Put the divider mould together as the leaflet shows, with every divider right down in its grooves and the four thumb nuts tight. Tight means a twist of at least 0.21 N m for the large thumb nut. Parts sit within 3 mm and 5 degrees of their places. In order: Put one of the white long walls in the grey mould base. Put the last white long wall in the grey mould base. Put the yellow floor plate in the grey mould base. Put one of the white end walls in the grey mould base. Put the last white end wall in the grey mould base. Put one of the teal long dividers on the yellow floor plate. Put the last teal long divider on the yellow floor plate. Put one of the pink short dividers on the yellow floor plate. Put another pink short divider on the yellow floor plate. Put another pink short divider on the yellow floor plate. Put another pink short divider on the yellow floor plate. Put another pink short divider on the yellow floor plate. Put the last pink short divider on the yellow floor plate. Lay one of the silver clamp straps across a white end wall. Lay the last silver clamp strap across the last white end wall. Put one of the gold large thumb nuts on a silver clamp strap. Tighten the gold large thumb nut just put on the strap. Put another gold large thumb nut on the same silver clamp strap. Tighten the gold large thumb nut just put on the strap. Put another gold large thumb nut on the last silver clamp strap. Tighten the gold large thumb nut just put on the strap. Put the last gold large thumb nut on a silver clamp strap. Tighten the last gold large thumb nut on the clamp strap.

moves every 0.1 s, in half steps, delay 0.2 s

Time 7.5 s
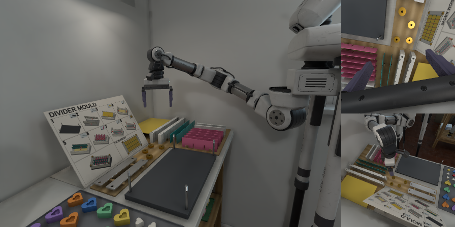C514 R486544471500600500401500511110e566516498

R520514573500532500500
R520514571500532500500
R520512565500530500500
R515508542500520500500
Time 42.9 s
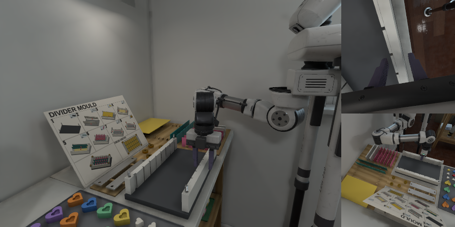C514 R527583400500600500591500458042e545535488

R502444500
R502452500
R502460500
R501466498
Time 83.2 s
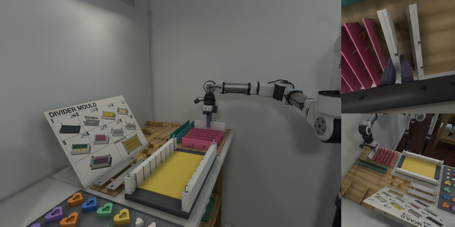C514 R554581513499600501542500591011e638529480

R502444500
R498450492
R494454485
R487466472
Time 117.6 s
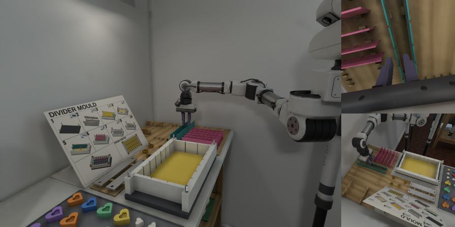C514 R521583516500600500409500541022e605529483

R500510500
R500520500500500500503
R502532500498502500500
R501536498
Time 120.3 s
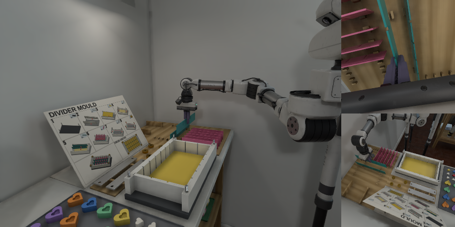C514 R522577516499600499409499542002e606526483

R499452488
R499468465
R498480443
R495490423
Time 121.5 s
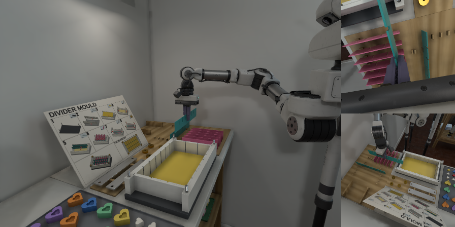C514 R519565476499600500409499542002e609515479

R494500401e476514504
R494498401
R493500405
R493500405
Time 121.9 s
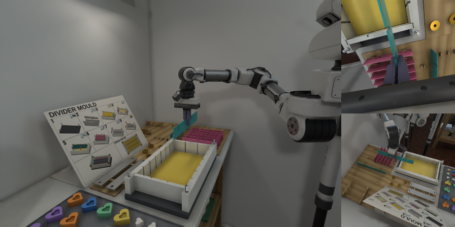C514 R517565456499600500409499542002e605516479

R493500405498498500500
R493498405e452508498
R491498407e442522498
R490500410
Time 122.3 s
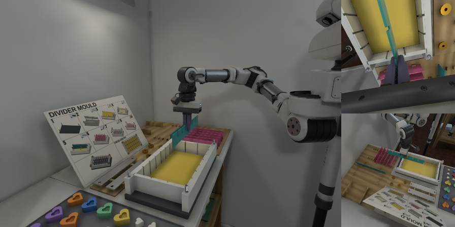C514 R516565434499600499409499541002e597514478

R490500412
R487500417
R486504427
R488510443
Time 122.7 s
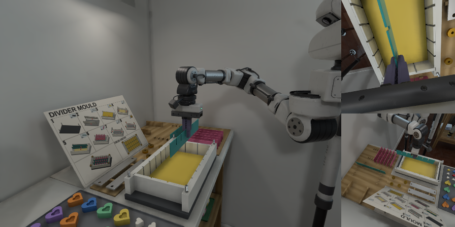C514 R514565418499600499409499541002e585514475

R491512457e461518491
R495516470e467534500
R498522482
R500526490e488524503
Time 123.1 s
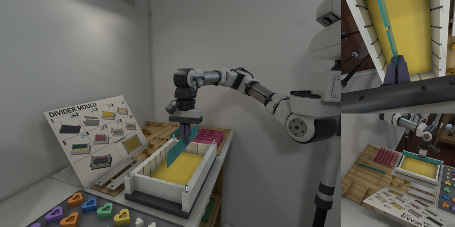C514 R512568408499600499409499541002e576516472

R500528494
R501524498
R500518500
R500510500
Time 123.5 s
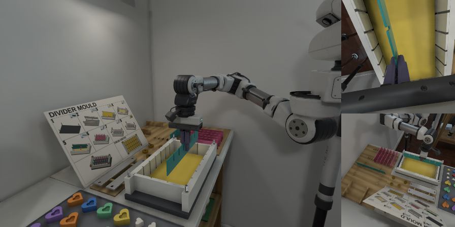C514 R512573407499600499409499541002e575520473

hold
hold
hold
R500504500
R500510502
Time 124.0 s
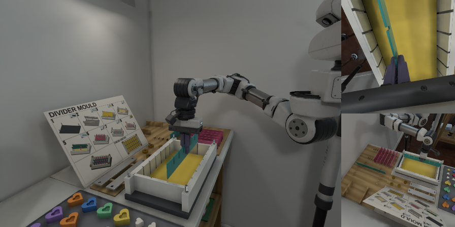C514 R512574407499600499409499541002e574521473

R500512500
R498510500
R500506500
R500506500
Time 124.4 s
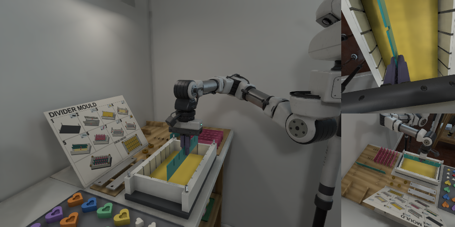C514 R511576407499600499409499541002e574521473

R502506500
R502506500
hold
hold
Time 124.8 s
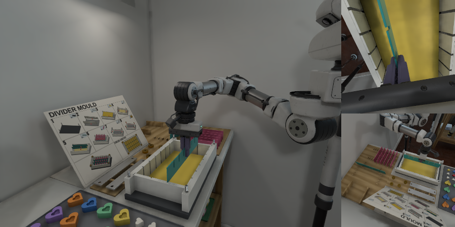C514 R512578407499600499409499541002e574522473

R500500500
hold
R500502500
R500508500
R500518500
R500524500
R500528498
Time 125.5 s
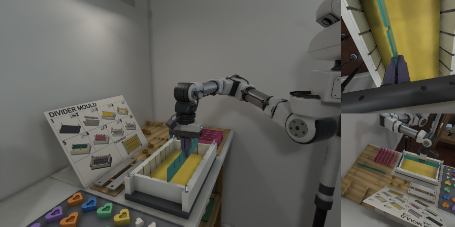C514 R512579407499600499409499541002e574523474

R500528498
R502526500498500500500
R500526500
R500526500
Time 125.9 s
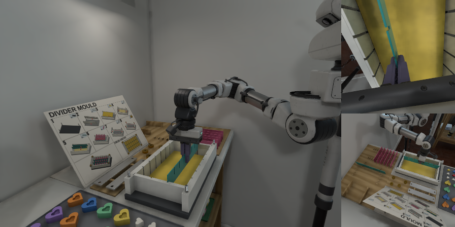C514 R512585407499600499409499541002e574526474

R498522500
R499516502
R498508500
hold
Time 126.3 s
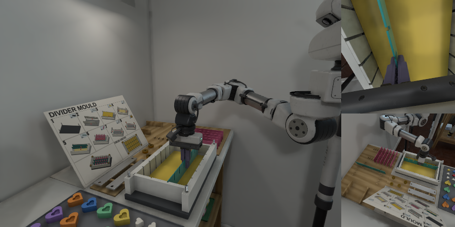C514 R512589407499600499409500542002e573527474

hold
hold
R500504500
R500504502
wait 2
R500502502
hold
R500500500
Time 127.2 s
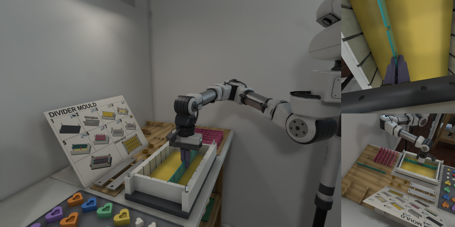C514 R512589407499600499409499541002e573527474

R500500500
hold
hold
hold
R500500498
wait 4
R500502498
hold
hold
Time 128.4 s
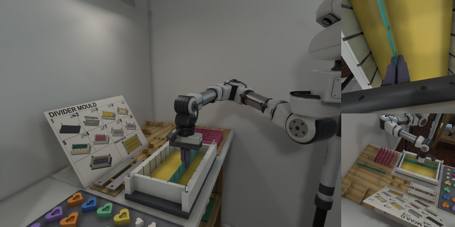C514 R512589407499600499409499541002e573527474

hold
R500500500498500500520
hold
hold
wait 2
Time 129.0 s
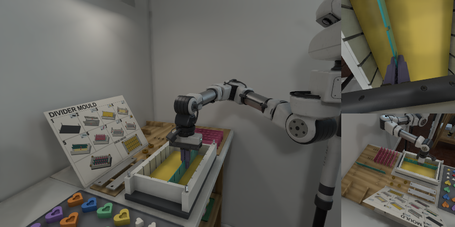C514 R512589407499600499409500541013e573527474

hold
hold
hold
R502490500
R501476498
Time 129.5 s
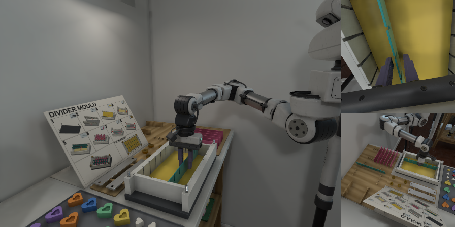C514 R512589407499600498409500541022e573528475

R502460500
R499448502
R497438513
R498434525
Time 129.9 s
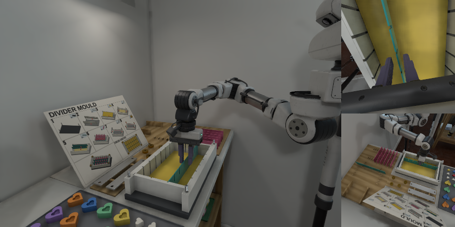C514 R512582407499600498409499541022e574524474

R501444543
R501458560502502500500
R500470566
R499476562
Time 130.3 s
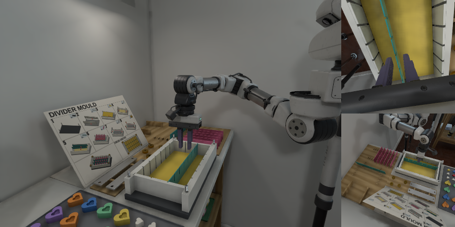C514 R512570415499600498409499542022e580520475

R500484556
R500488549502500500500
R500490539
R500490531
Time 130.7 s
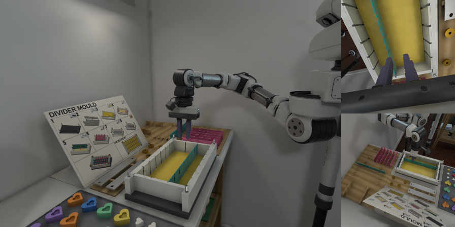C514 R512566427499600499409499542022e586520477

R500492523
R500494516
hold
hold
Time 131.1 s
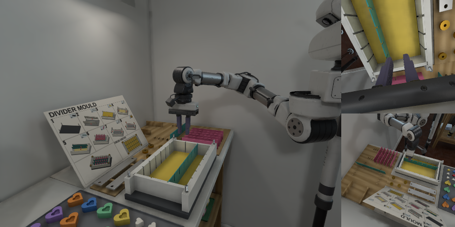C514 R512565432499600499409499542022e589520478

hold
R500502515
R499502529
R499502546
R497504554
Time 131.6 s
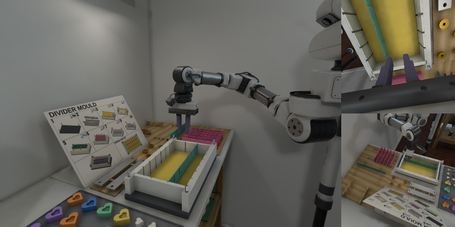C514 R511565434499600500409499542022e590521479

R497504569
R497506579
R500506589
R501506593
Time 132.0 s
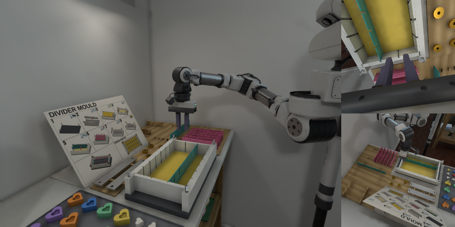C514 R511565446499600499409499542022e595523480

R501506595
R501506595
R497508596
R494508600
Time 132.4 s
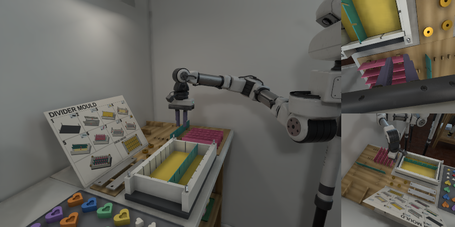C514 R511567465499600499409499542022e599526482

R496506598
R499504595
R502504592
R502508592
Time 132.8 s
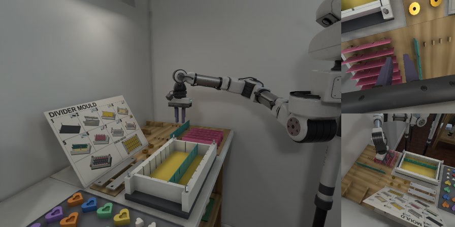C514 R510568486499600499409499542022e599528482

R505514587
R506520583
R507528570
R506536556
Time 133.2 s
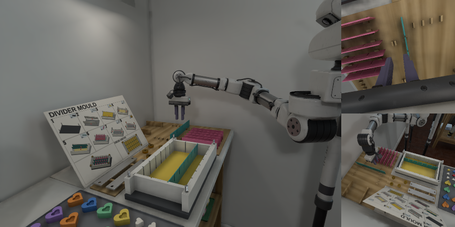C514 R511570504499600499409500542022e597530482

R505540544502500500500
R505538536
R505532530
R504526524
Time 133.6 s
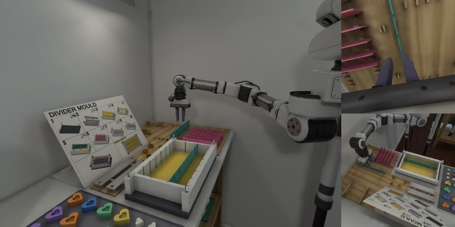C514 R512578515499600499409500542022e595533483

R504518517
R503512512
R502506508
hold
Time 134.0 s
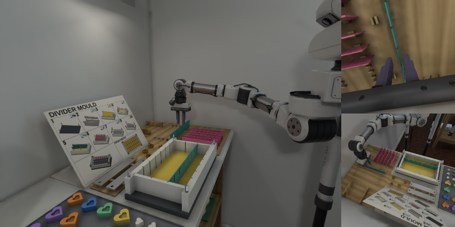C514 R513582520499600500409500542022e595536483

hold
R500500498
R500502498500500500503
R500512500
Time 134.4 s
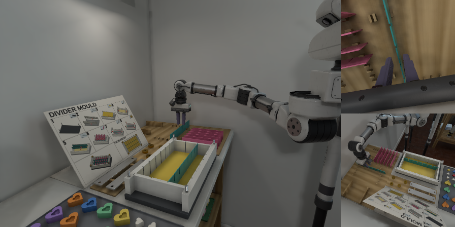C514 R513583521499600500409499542022e595536483

R500522500
R500532498
R500534498500500500495
R500534498
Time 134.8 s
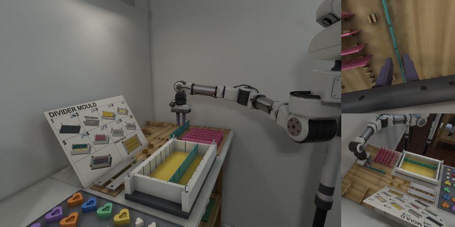C514 R513586520499600500409500542025e595538483

R500528498
R500522498500500500505
R500514500
R500508500
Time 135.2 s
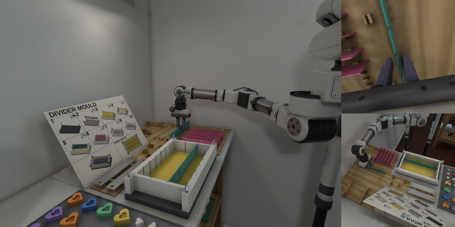C514 R513592520499600500409500542020e596541484

hold
hold
R500500500500500500480
hold
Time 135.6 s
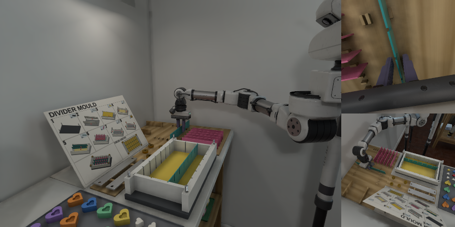C514 R513594520499600500409500542020e596541484

hold
hold
hold
hold
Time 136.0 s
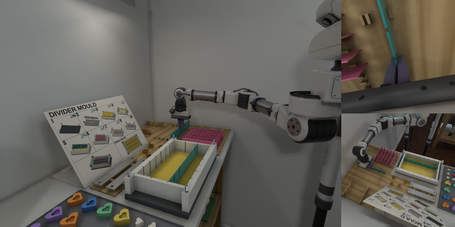C514 R513594520499600500409499542002e596541484

R500486500
R498472499
R500456498
R500448500
R500444500
R496442501
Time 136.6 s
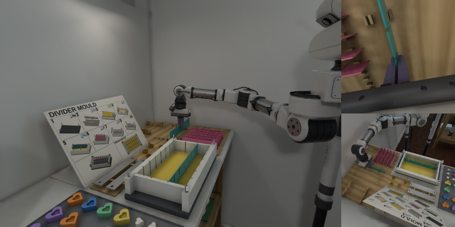C514 R513588520499600500409499542002e595537483

R498440499
R500442498
R500446494
R499452486
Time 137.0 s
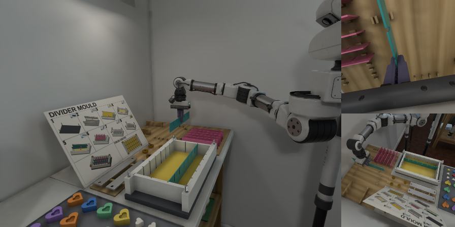C514 R513576520499600500409499542002e594531482

R496466468
R493480448
R490490428
R488494412
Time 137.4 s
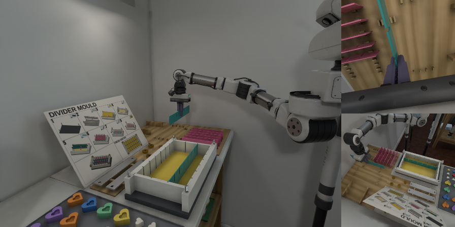C514 R512567515499600500409499542002e595527481

R489498406
R489498406
R489498406
R491498405
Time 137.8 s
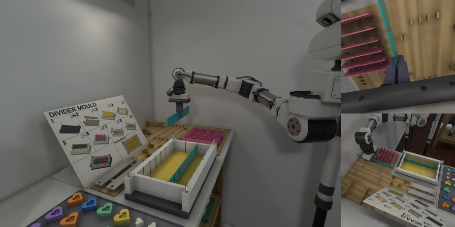C514 R510566497499600500409499542002e597526482

R491500405e494502501
R491502405
R487504406
R482506405
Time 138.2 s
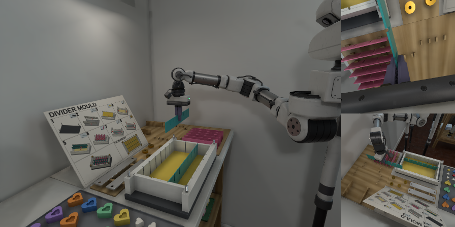C514 R508566478499600500409499542002e596526482

R481502406
R484498405
R484494405
R484494405
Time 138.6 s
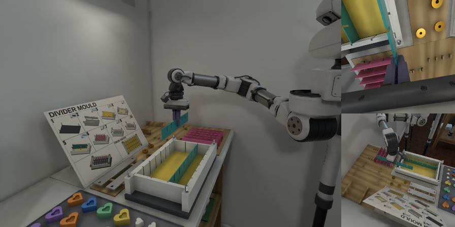C514 R505567458499600500409499542002e590524480

R486494403
R490496403
R492496409
R493498415
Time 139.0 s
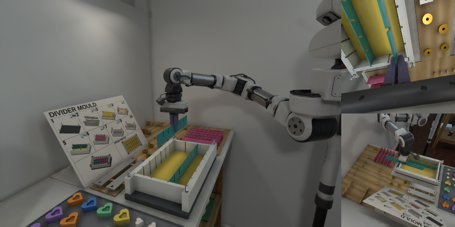C514 R502565438499600500409500542002e581521476

R491500422
R491504430
R490510445
R492514459
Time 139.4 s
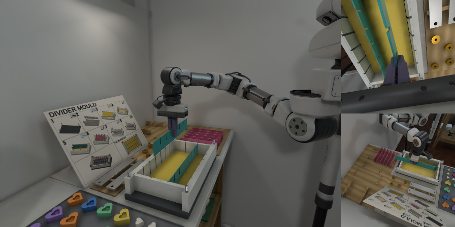C514 R500565421499600500409500542002e573519472

R493518473
R496522483
R498526490
R499528496
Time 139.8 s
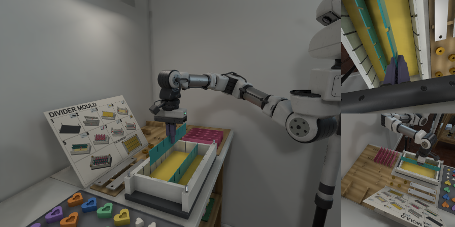C514 R499569413499600500409500542002e568520470

R500524498
R500518500
R500510500
hold
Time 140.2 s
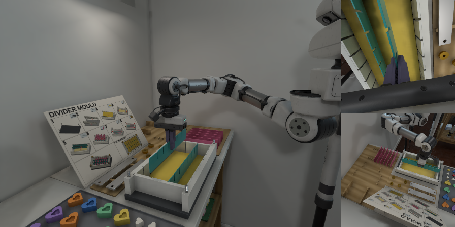C514 R498574412499600500409500542002e568522470

hold
hold
R500502502500498500500
R500504502
R500506502
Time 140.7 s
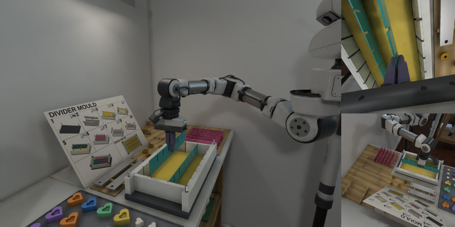C514 R498575412499600500409500542002e568523470

R500506502
hold
hold
hold
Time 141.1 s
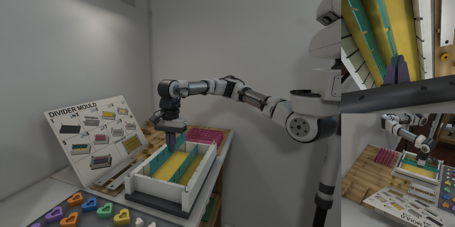C514 R498576413499600500409500541002e568523471

R501502498
R503506497
R502508500
R500506500
R500506500
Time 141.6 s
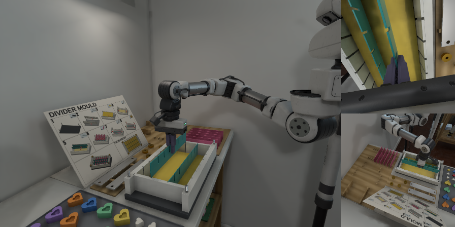C514 R499577413499600500409500541002e568524471

hold
hold
hold
R500510500
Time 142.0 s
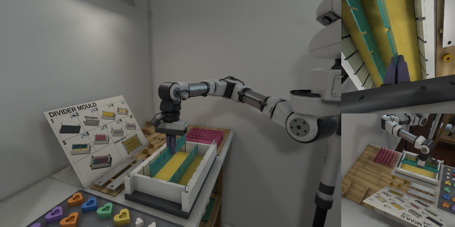C514 R499578413499600500409500541002e568524471

R500520500
R500526500
R502524500
R502524500
R500526500
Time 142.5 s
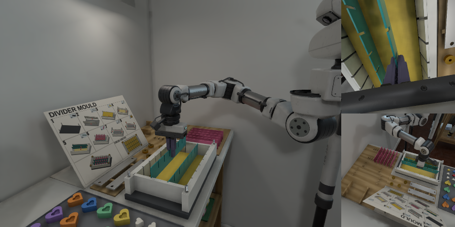C514 R499582413500600500409500541002e568526471

R498526500
R498524499
R500520498
R500516500
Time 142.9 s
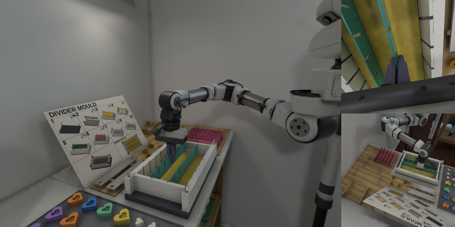C514 R499587413500600500409500541002e567529472

R500508500
hold
hold
hold
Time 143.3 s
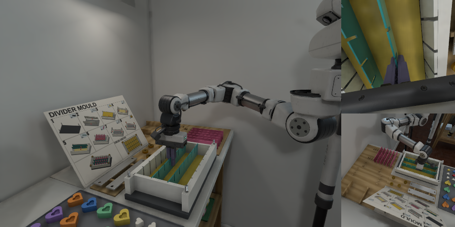C514 R499589412499600500409500541002e567529472

hold
hold
R500500500
hold
hold
hold
R498498500
hold
hold
hold
R500500500500500500520
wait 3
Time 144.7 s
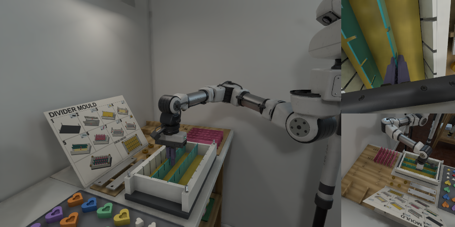C514 R498589412499600500409500541002e567529472

hold
hold
hold
hold
